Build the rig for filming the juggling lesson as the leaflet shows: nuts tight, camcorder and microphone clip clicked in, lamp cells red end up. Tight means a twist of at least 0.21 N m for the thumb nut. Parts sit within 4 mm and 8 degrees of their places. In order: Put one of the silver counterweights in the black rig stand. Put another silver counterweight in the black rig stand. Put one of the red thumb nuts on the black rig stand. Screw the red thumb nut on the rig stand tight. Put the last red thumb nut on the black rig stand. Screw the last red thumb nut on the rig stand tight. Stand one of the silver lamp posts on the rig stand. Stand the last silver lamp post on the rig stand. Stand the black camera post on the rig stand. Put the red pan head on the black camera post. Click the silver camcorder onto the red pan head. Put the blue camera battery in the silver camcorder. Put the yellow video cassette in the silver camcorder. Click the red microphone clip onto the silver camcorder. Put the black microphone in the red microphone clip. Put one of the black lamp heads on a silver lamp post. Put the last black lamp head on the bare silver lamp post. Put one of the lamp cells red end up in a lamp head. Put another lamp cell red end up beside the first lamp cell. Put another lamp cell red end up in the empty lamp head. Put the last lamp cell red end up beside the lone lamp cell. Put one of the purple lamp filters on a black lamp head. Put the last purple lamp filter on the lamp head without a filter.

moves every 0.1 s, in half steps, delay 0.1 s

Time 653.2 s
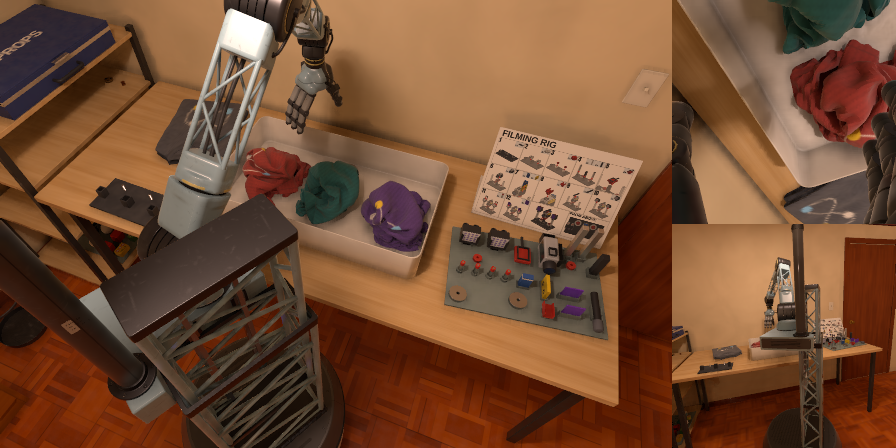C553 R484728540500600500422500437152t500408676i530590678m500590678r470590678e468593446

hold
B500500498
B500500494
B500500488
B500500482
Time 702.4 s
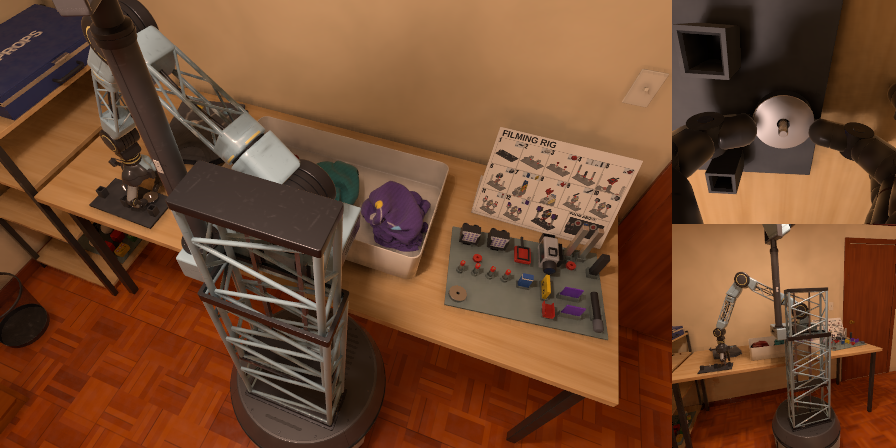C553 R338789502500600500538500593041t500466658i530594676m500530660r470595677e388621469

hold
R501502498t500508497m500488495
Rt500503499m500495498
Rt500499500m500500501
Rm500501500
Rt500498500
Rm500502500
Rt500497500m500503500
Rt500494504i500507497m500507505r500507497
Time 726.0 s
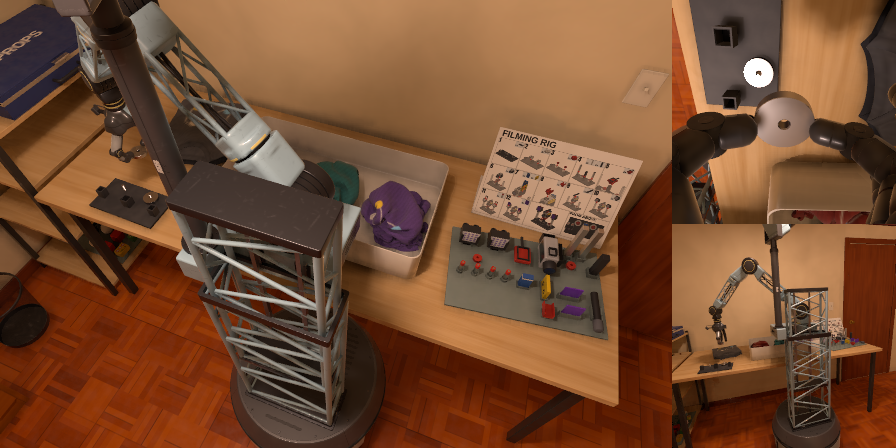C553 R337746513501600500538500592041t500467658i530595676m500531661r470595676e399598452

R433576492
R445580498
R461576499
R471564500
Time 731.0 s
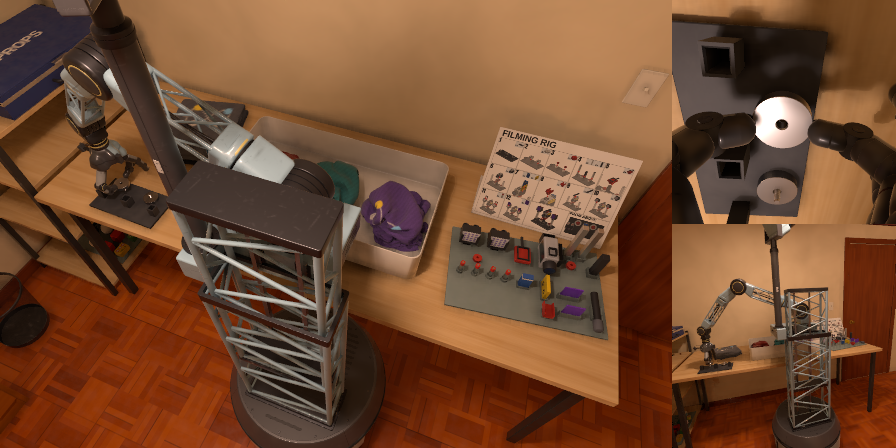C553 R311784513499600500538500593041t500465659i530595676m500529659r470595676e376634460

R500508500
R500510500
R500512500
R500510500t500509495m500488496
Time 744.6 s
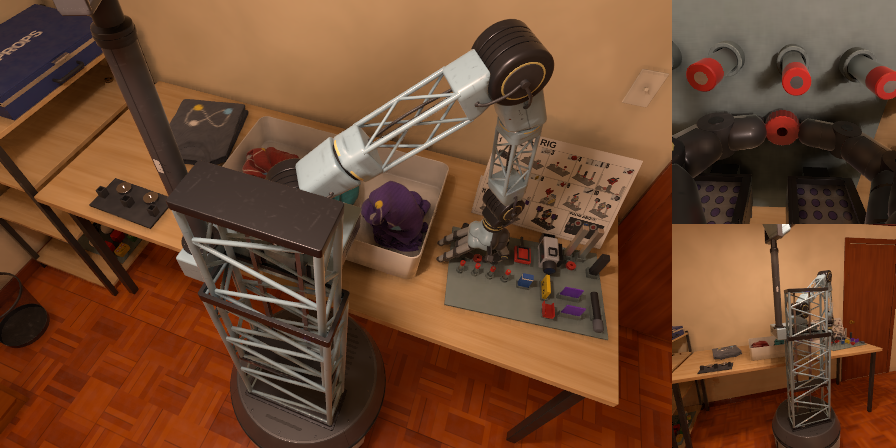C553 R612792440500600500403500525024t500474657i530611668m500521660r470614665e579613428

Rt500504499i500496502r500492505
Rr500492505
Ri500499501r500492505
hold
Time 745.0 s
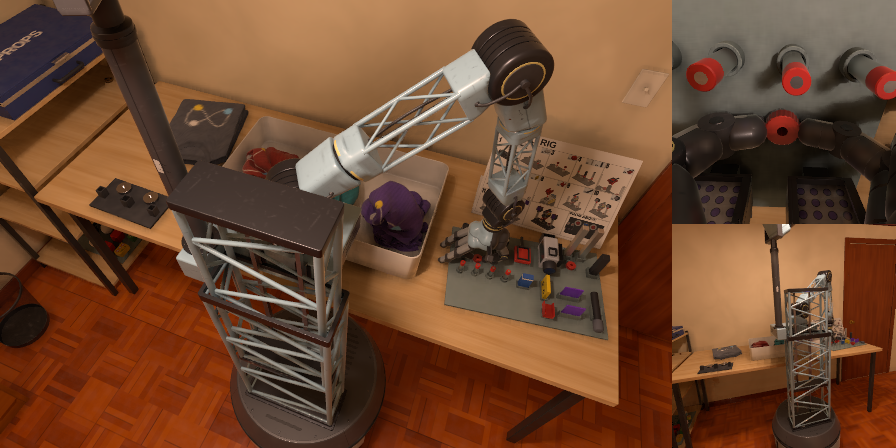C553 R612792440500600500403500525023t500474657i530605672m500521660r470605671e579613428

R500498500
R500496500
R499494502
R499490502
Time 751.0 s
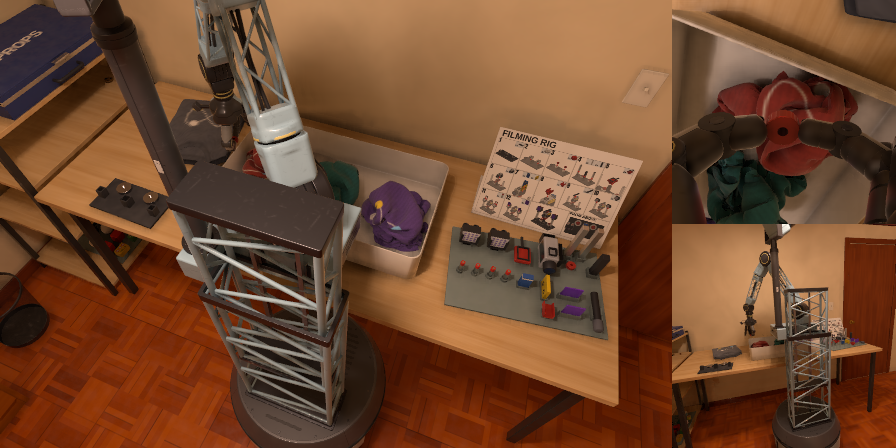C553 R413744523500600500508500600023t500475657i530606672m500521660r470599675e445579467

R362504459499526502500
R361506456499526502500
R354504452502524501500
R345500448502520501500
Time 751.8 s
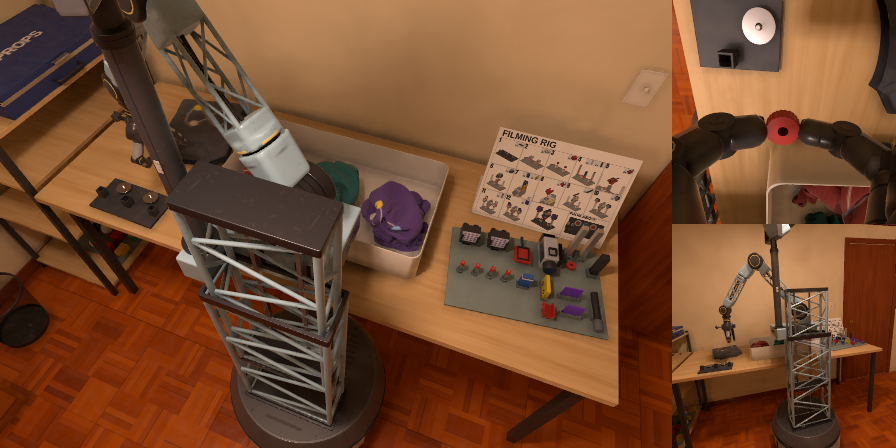C553 R353746504500600500538500593023t500475657i530606672m500521660r470599675e412590455

R453590482
R483590494
R496578500
R503564504
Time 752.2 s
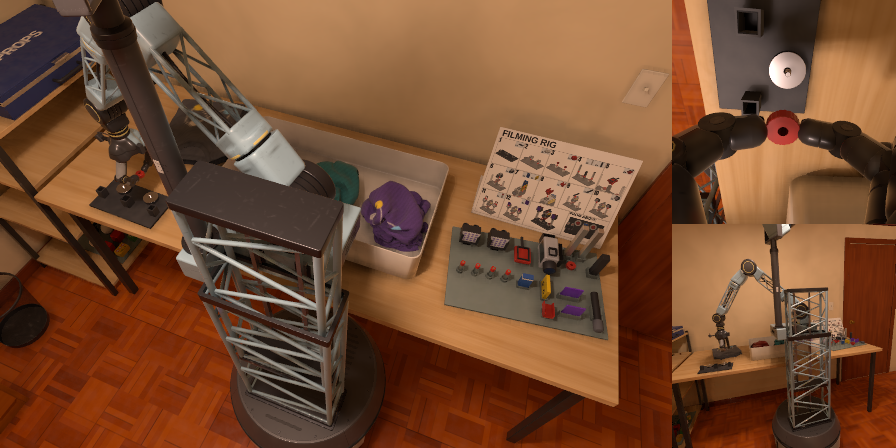C553 R340762500500600500537500593023t500475657i530606672m500521660r470599675e398602457

R504550506
R502534505
R501522503500500500500
hold
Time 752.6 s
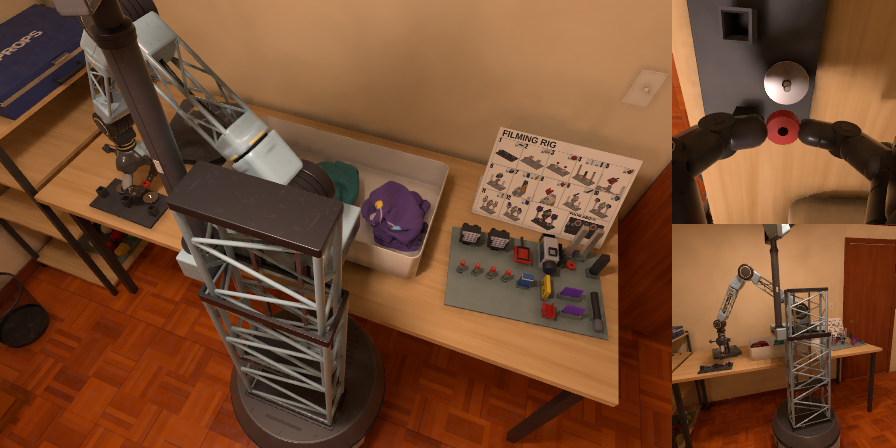C553 R341773500499600500537500593023t500475657i530606672m500521660r470599675e394609461

hold
hold
R499508502
R496518503
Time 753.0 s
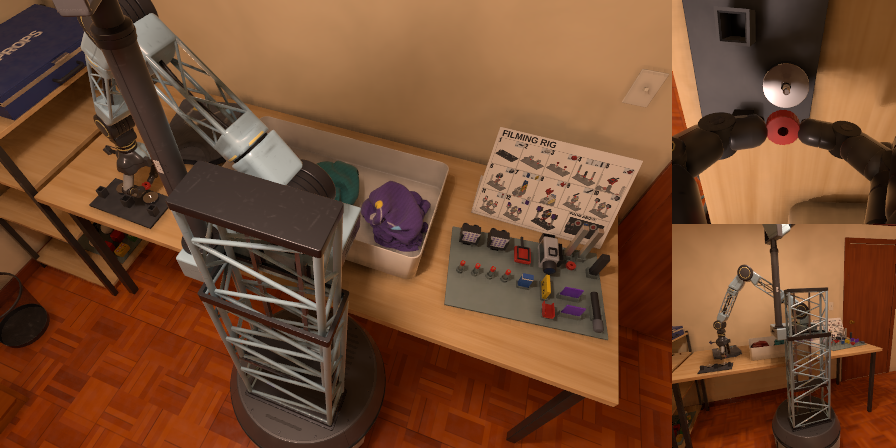C553 R341774501499600500537500593023t500475657i530606672m500521660r470599675e393610461

R496528505
R496530505500502500500
R496528505
R496524503
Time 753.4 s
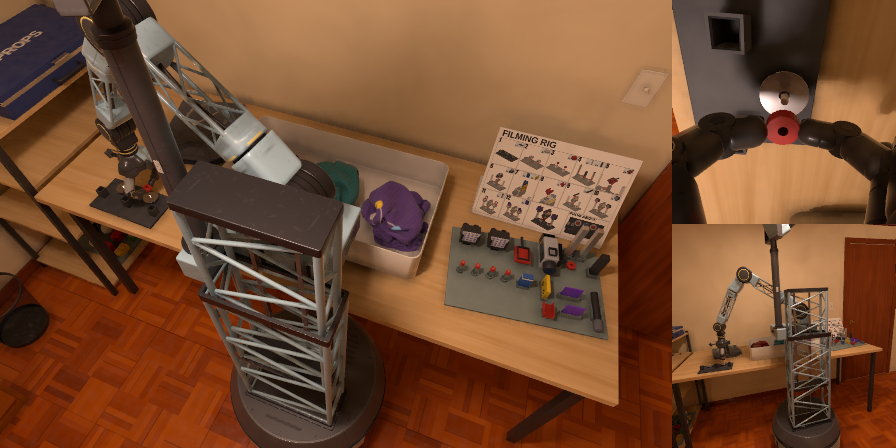C553 R340779501500600500538500593023t500475657i530606672m500521660r470599675e391614463

R496518503
R499512502
hold
R500502500
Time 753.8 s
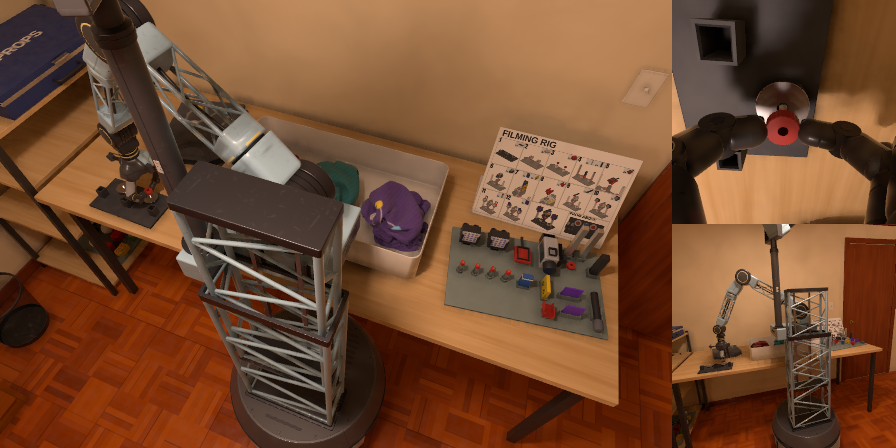C553 R339783502500600500538500593023t500475657i530606672m500521660r470599675e389617464

hold
hold
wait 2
R501502498
R500504500
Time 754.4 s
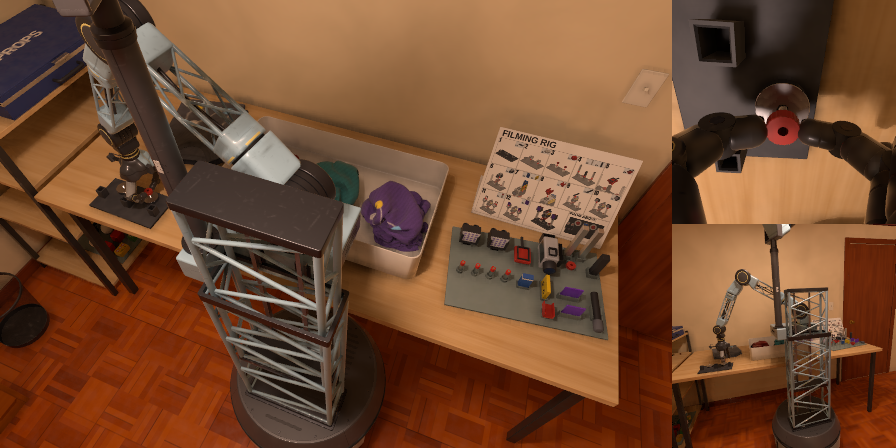C553 R339784502499600500538500593023t500475657i530606672m500521660r470599675e389617464

R500504500
R500504500
hold
R500504500
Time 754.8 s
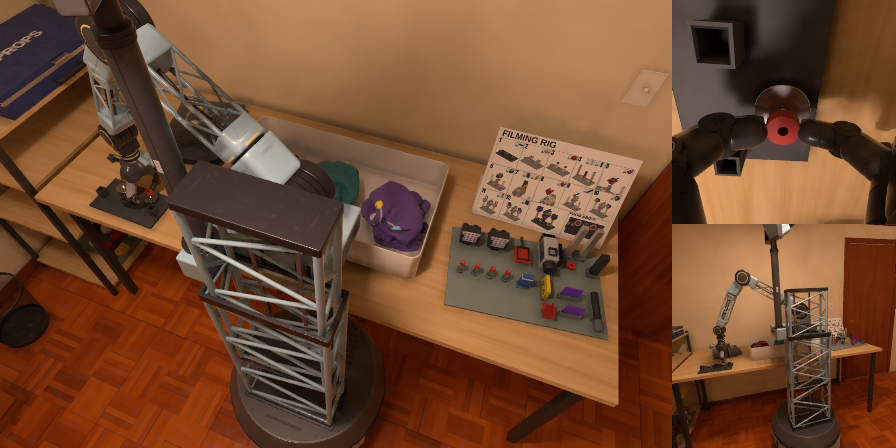C553 R339785502500600500538500593023t500475657i530606672m500521660r470599675e388618465

R502506501
R503506499
R501504498
R500504500
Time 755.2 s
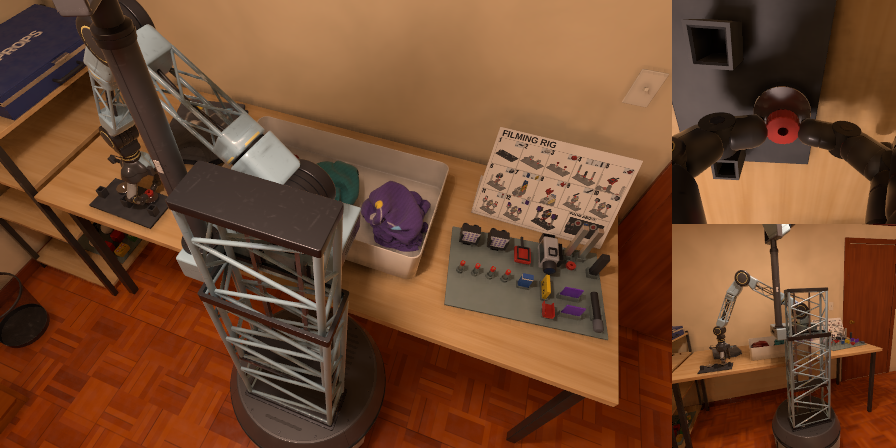C553 R339786502499600500538500593023t500475657i530606672m500521660r470599675e388619465

hold
R502504501
R502504501
R500506500
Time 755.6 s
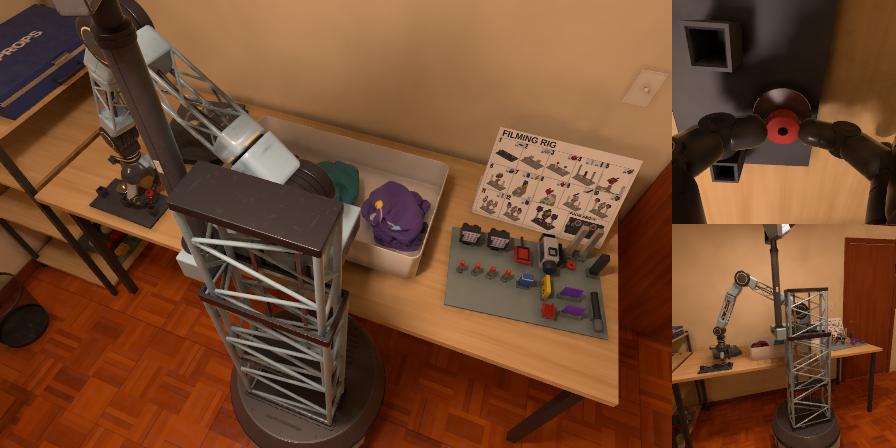C553 R339787502499600500538500593023t500475657i530606672m500521660r470599675e388619465

R500500500
hold
hold
hold
hold
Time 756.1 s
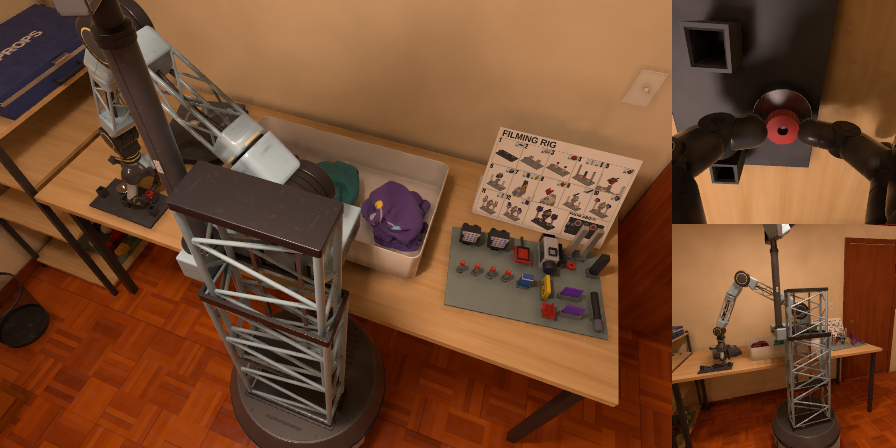C553 R339787502500600500538500593023t500475657i530606672m500521660r470599675e387620465

hold
hold
hold
R502500501
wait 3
R502502501
hold
hold
R500500500
hold
hold
Rt500502500i500502498r500500499
R499502502i500503498m500494497r500501499
Ri500503498r500499500
Rt500503499r500496501
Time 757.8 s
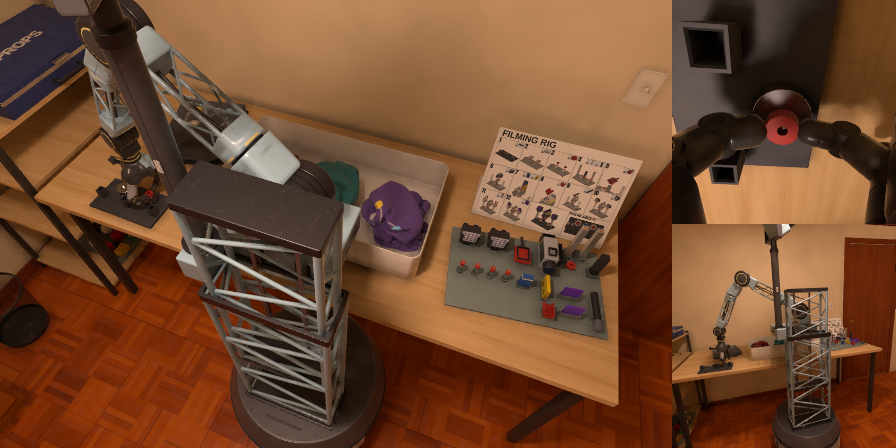C553 R339787502499600500538500592023t500474658i530605672m500520660r470599674e387620465

Ri500502498
hold
hold
hold
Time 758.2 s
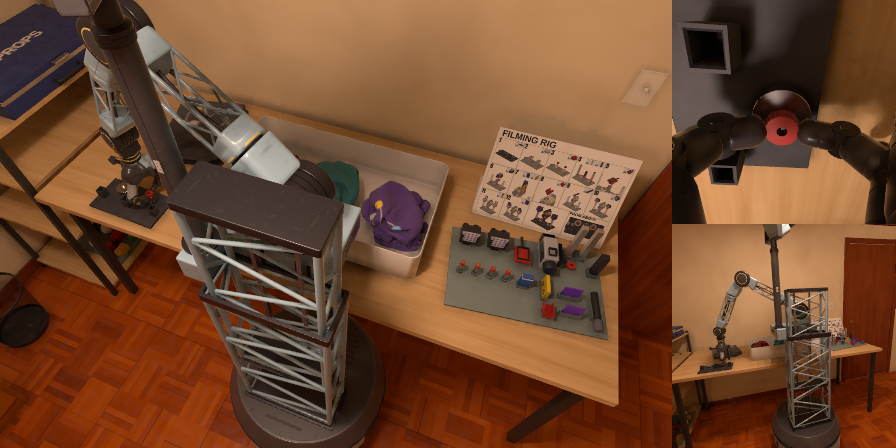C553 R339787502499600500538500593023t500474658i530604673m500520659r470595676e387620466

hold
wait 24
R497500501500506500500
R497500501500520500500
R499502502500530500500
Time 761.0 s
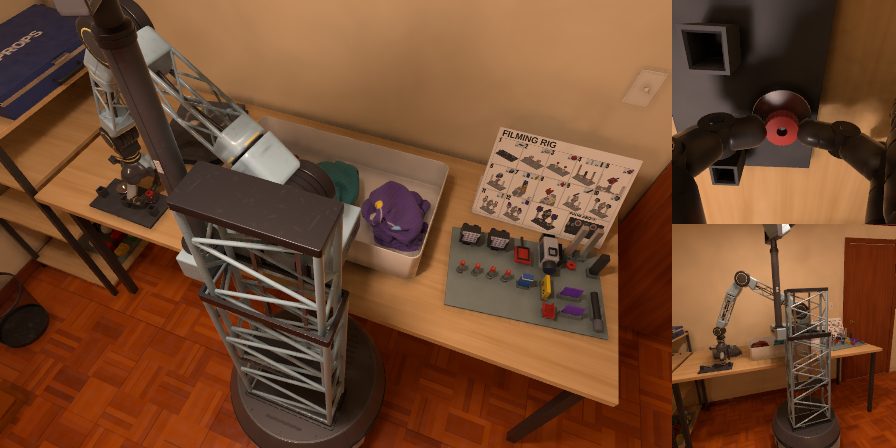C553 R338787502499600500541500591023t500474658i530602674m500520659r470595676e387620465

R499502502500532500500
R499500502501532498500
R499500502501532498500
R499500502500534500500
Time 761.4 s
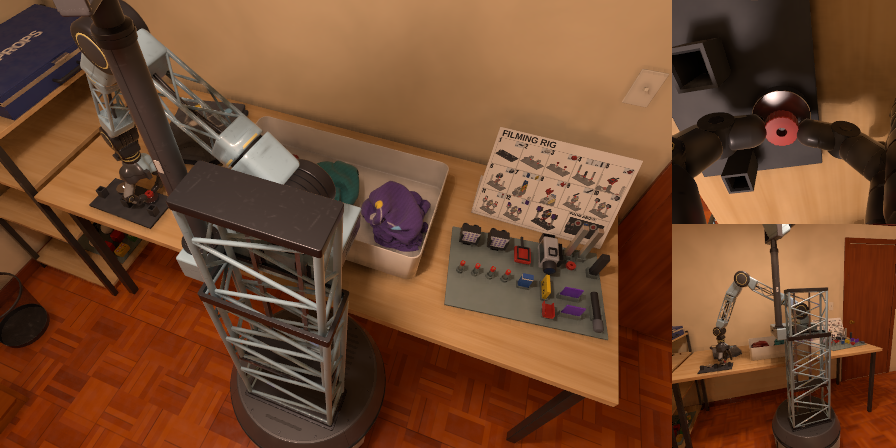C553 R339787502500600500560500580023t500474658i530602674m500520659r470595676e385620463

R499500502500534500500
R499500502500534500500
R497500501502532501500
R499500502502532501500
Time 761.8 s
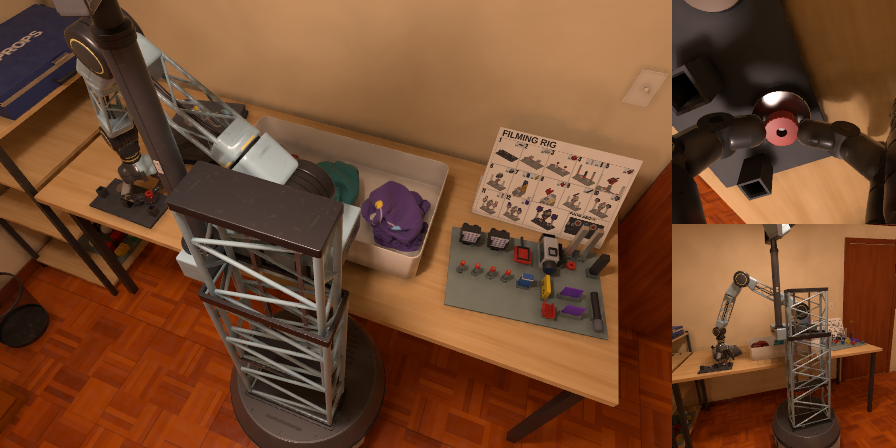C553 R339787502500600500577500564023t500474658i530602674m500520659r470595676e384621460

R499500502500534500500
R500500500500534500500
R499500502500532500500
R500500500500532500500
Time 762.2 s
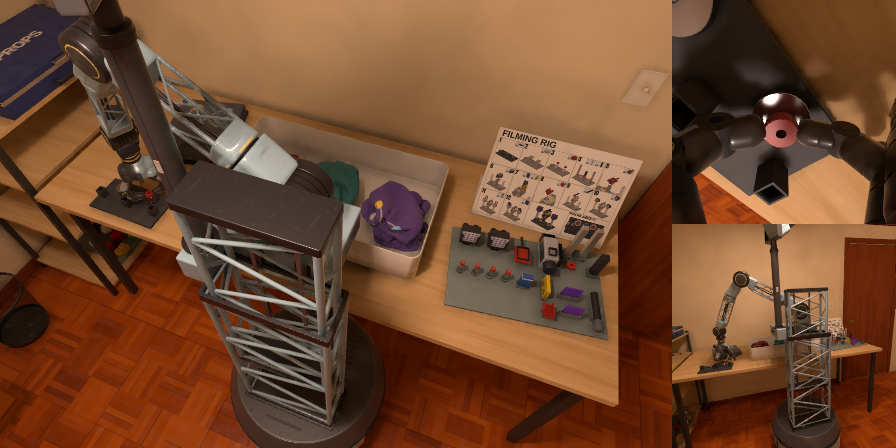C553 R339787502500600500590500544022t500474658i530602674m500520659r470595676e382621456

R498502504500534500500
R499500502500496500500
hold
hold
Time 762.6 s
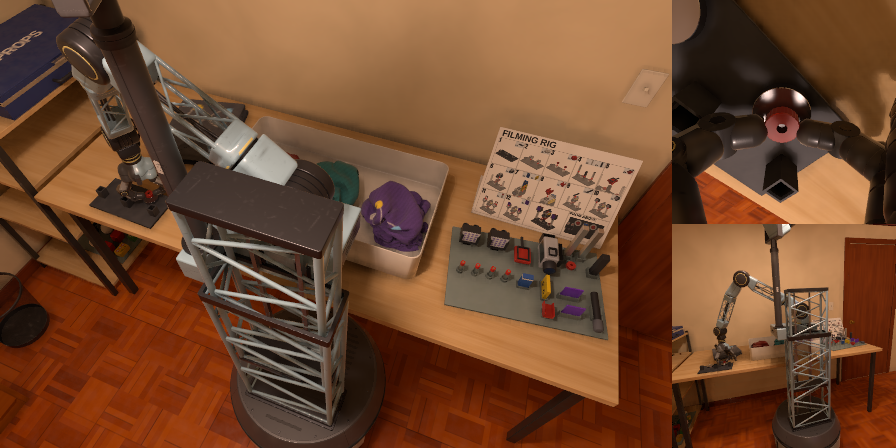C553 R339787501499600500592501539022t500475658i530602674m500520659r470595676e381621455

hold
hold
R500500500500500500500i500505497m500496499r500500501
Rt500501500i500502499m500499500r500500501
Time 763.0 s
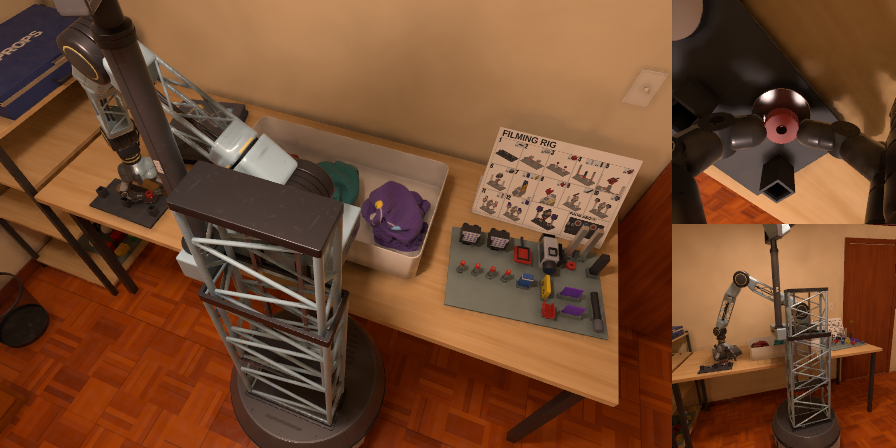C553 R339787501499600500592500539022t500474658i530602674m500520659r470595676e381621455

Rt500499500i500500501m500501500r500499500
hold
Rt500499500m500501500r500500499
Rt500498500i500498502
Rt500496500i500502499m500504500r500506497
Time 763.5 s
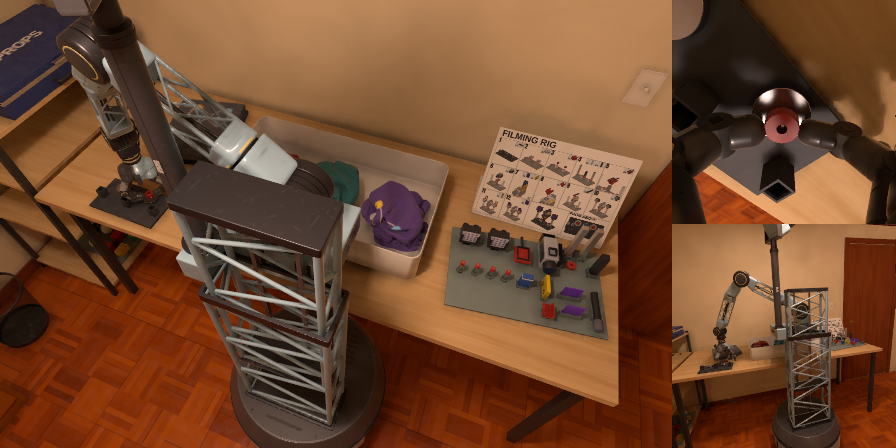C553 R339787501499600500592500539025t500473658i530601674m500521659r470594676e381621455

Rt500495500i500504498m500505500
Rt500495500i500504497m500504500
Rt500495500m500501500
Rr500501500
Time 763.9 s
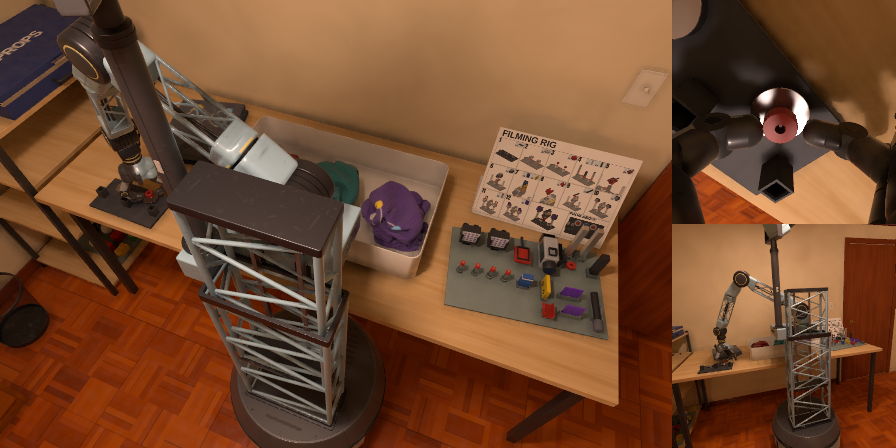C553 R339787501499600500592501539031t500471657i530604673m500526659r470599673e381621455

Rt500495501i500502499
hold
Rt500495502
Ri500499501
hold
Rt500495502
hold
R496500500
hold
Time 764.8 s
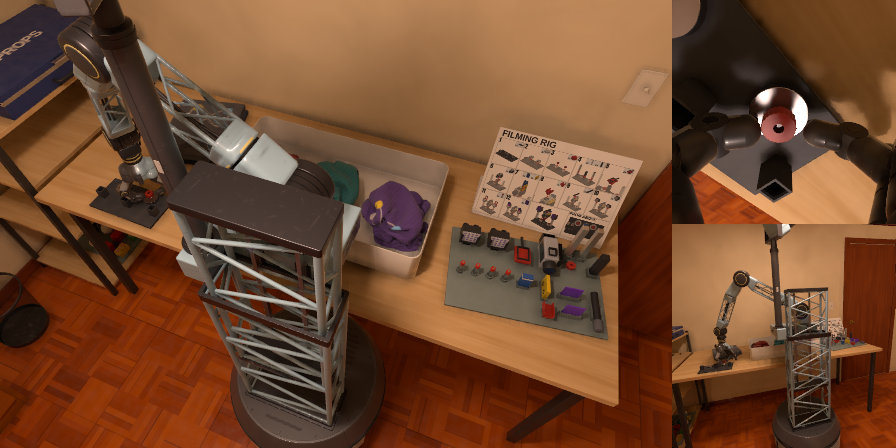C553 R339787501499600500592501539033t500469658i530606672m500526659r470600673e382620456

hold
hold
R496498498
hold
Rt500496502
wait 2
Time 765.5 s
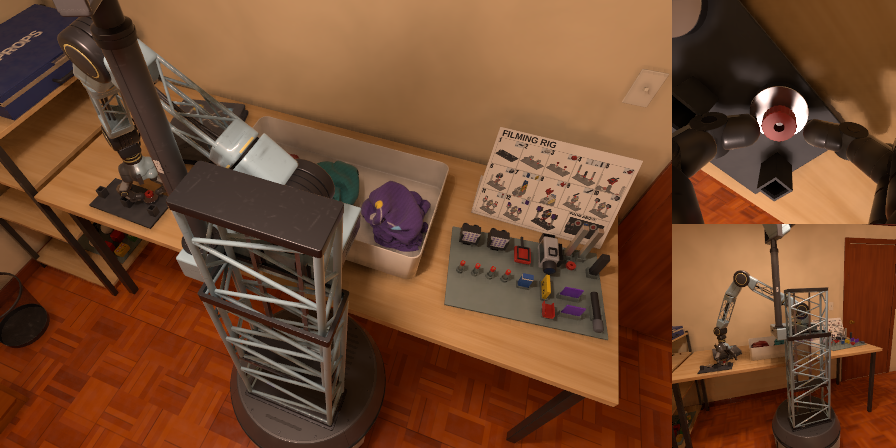C553 R339787501499600500592501539034t500468658i530606672m500526659r470600673e382620456

R496500500500486500500t500497501
R495500502500462500500
R498500504501444498500
R500500504501436498500t500502499i500506496r500507496
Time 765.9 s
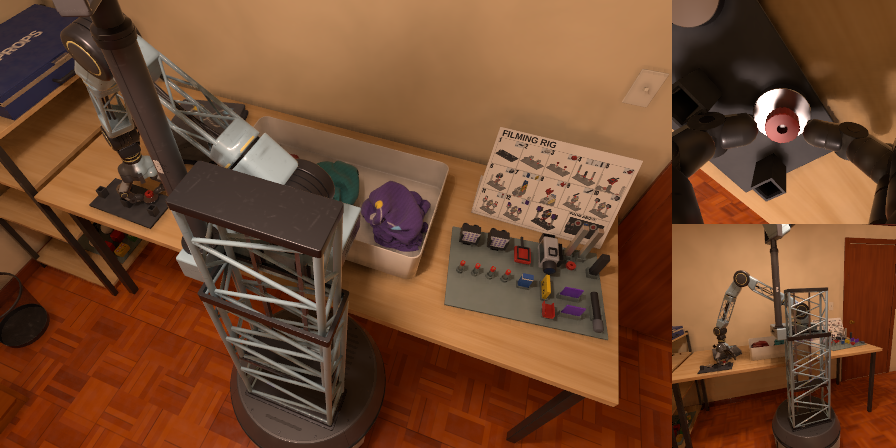C553 R339787502499600500584501554036t500466659i530606672m500526659r470600673e383620457

R499498502498436499500t500504499i500508494m500501501r500515491
R499498502498436499500t500504499i500514490r500518489
R499500502500436500500i500510492r500515490
R498500499500436500500i500508494r500509493
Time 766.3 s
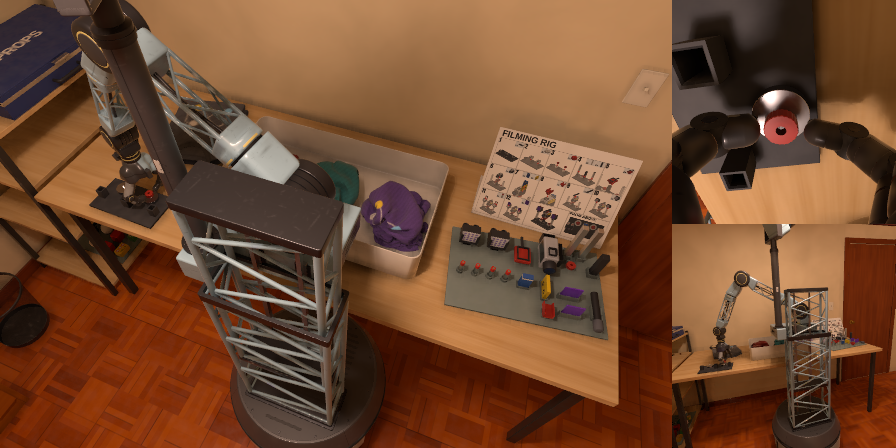C553 R338787502500600500550500586034t500469658i530614666m500526660r470617663e386620463

R500500500500436500500i500505496r500505496
R502498501500450500500i500505496
R503498499499474502500i500505495r500503497
Ri500505495
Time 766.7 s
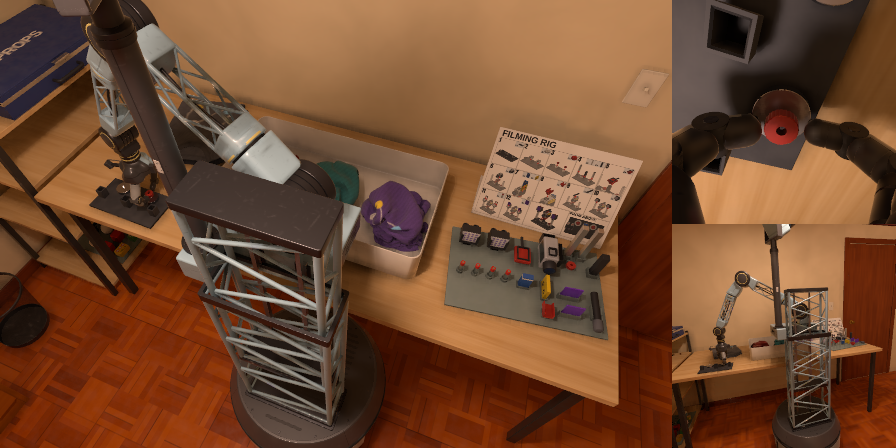C553 R338787502500600500513500599033t500470658i530620661m500526660r470623658e389620468

R502500501t500501500i500505496r500501499
Ri500505496
Ri500505496
hold
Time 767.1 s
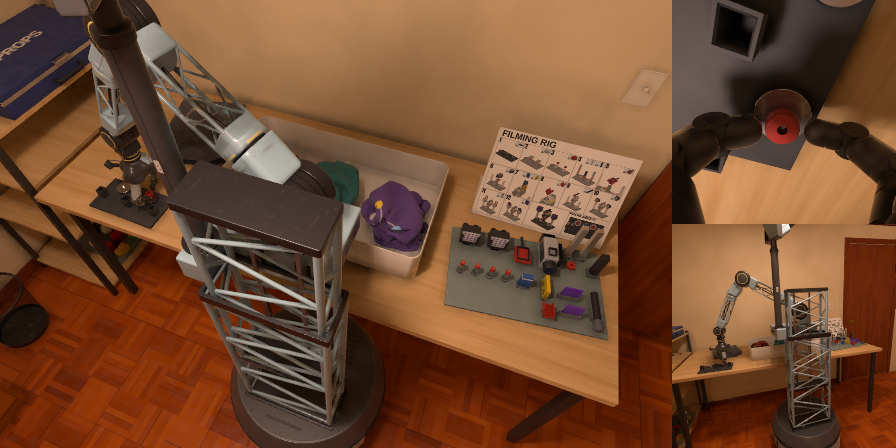C553 R338787502499600499512501599033t500471658i530624658m500526660r470625657e390619469

hold
Rt500504500m500497500
Rt500505500m500495500
Rm500495500
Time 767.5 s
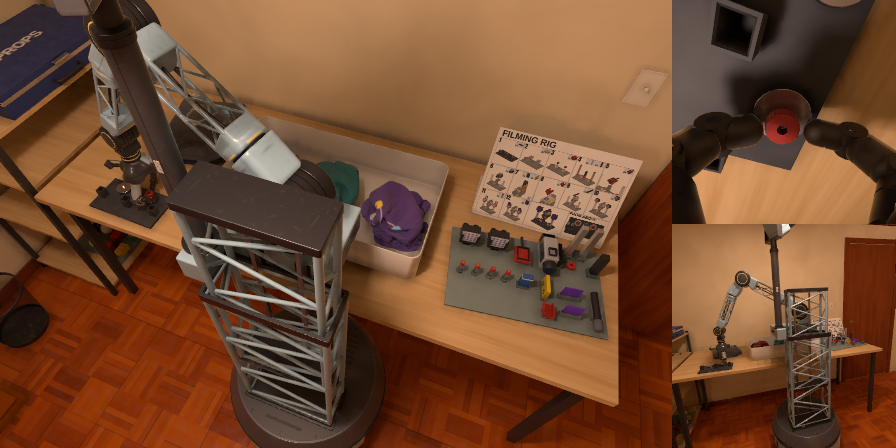C553 R338787502499600499512501599029t500472658i530625657m500525660r470625657e390619469

Rt500499500m500495500
Rm500499500
Rt500501498i500498502m500497498r500498502
Rt500504498i500493506m500495497r500493506
Rr500493506
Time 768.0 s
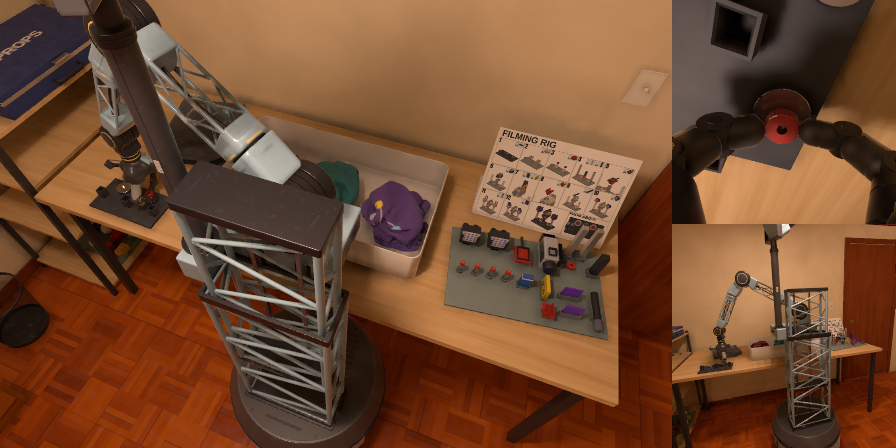C553 R339787502499600499512501599025t500473658i530624658m500521660r470624658e390619469

Rt500504499i500492506m500494498r500492506
Ri500492506r500492506
Ri500492506r500492506
Ri500492505r500492505
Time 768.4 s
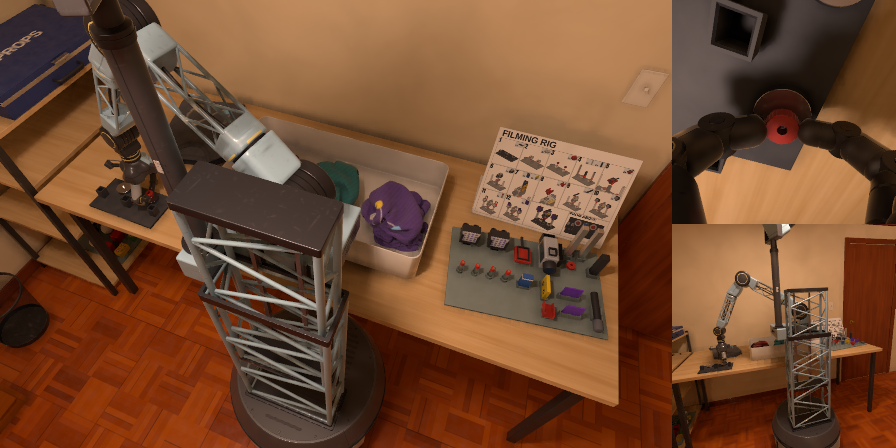C553 R338787502499600499512501599023t500474658i530614666m500521660r470614666e390619469

Ri500492505r500492505
Ri500492505r500492505
Ri500492505r500492505
hold
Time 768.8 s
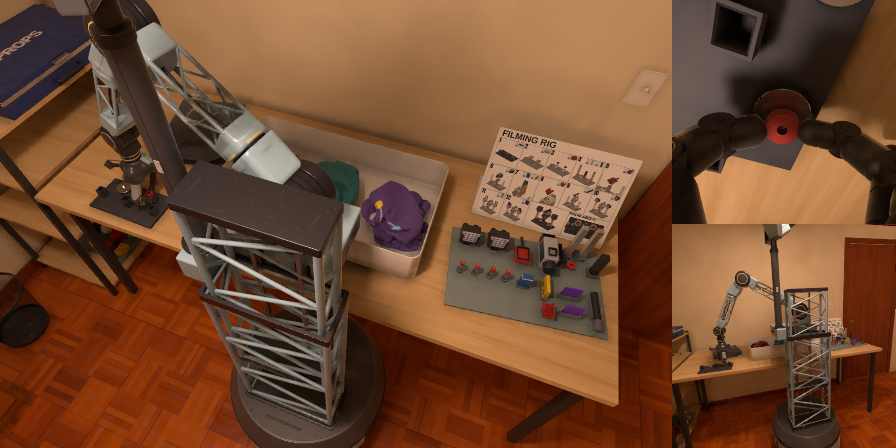C553 R338787502499600499512501599023t500474658i530604672m500521660r470604672e390619469

hold
hold
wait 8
R500500500500506500500
R500500500500514500500
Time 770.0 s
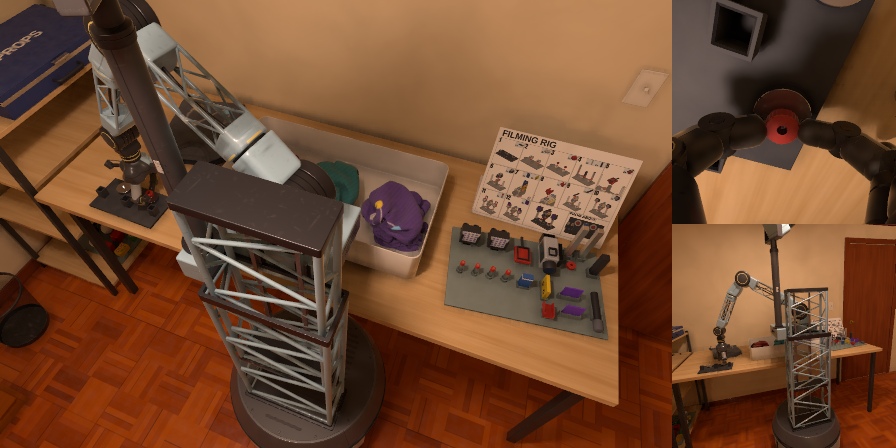C553 R338787502499600499512501599023t500474658i530600675m500521660r470599675e390619469

R500500500500520500500
R500500500500522500500
R500500500501522498500
R500500500501524498500
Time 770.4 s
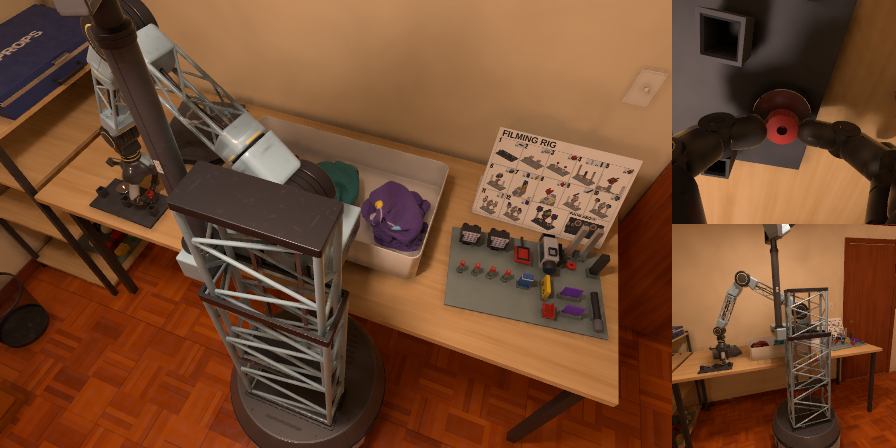C553 R339787502499600499526501596023t500474658i530600675m500521660r470599675e389619468

R500498500500524500500
R500498500500522500500
R502500501500522500500
R500500500500522500500
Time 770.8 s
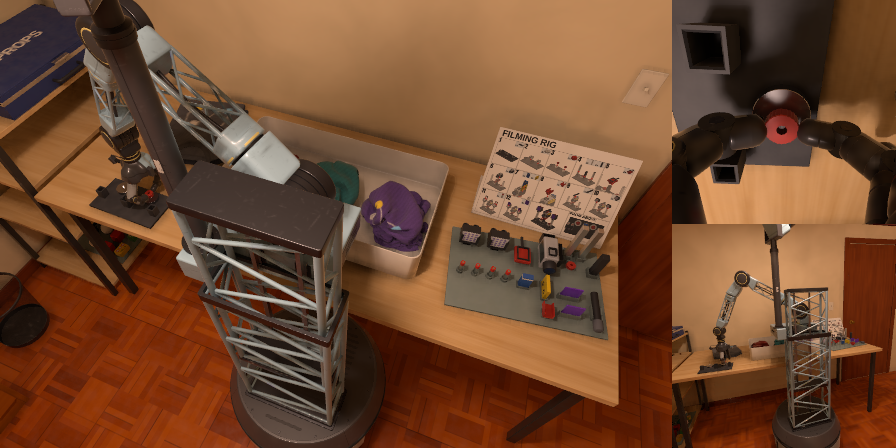C553 R339787502500600500542501591023t500474658i530600675m500521660r470599675e387620465

R500500500500522500500
R500500500500522500500
R500500500500522500500
R502500501500524500500
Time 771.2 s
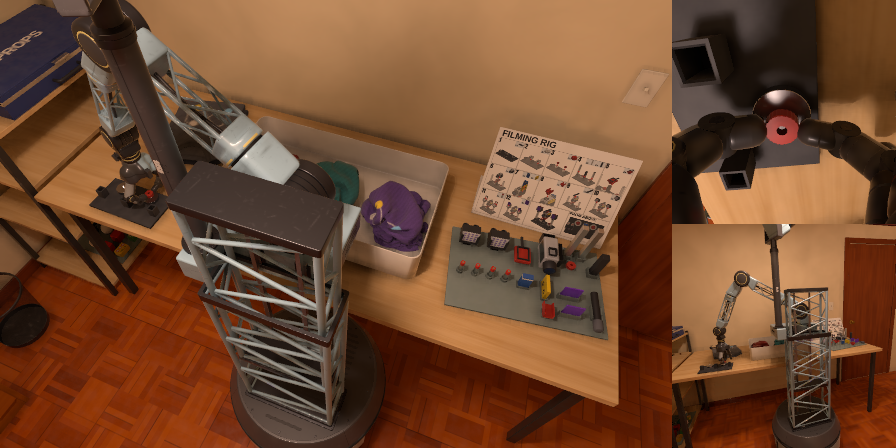C553 R339787502499600500556501583023t500474658i530600675m500521660r470599675e386620463

R502500501500524500500
R500500500500522500500
R500500500500522500500
R500498500500522500500
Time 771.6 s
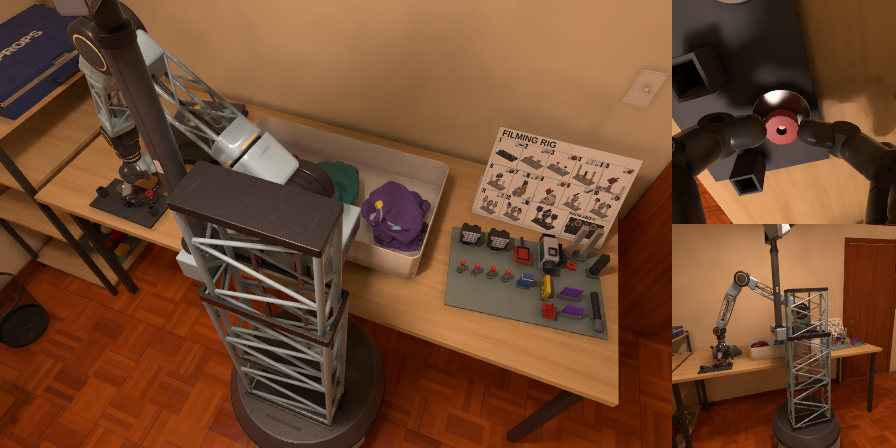C553 R339787502499600500569501573023t500474658i530600675m500520660r470599675e385620461

R500498500500522500500
R500500500500522500500
R501500498500522500500
R501500498500524500500
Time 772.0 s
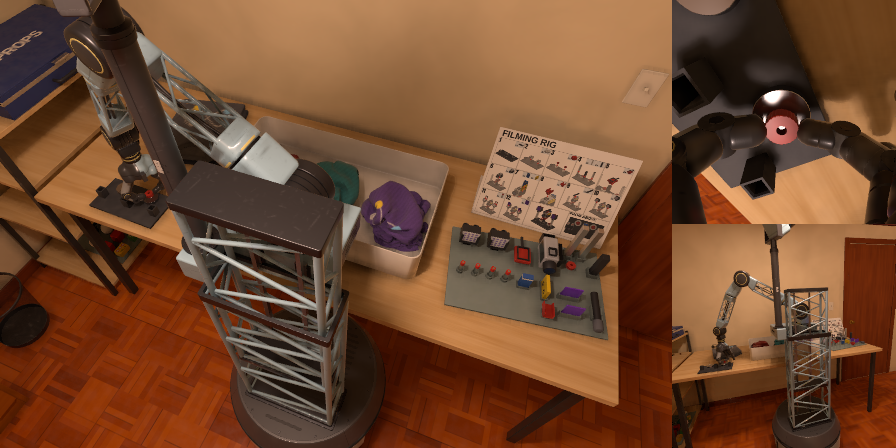C553 R339787502499600500579501561023t500474658i530600675m500520660r470599675e384620459

R500500500500524500500
R500500500500522500500
R500498500501516498500
hold
